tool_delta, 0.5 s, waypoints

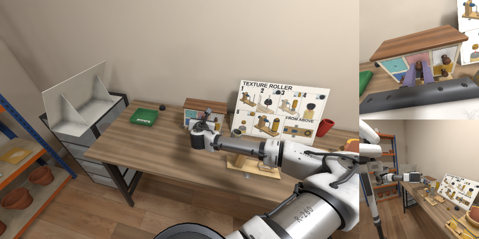R 119 466 551, 21 34 92, 97 1 -23, 18. Base. Camera 604, 0 65 76, 100 0 0

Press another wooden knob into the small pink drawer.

R502501506500501500482 B500500500
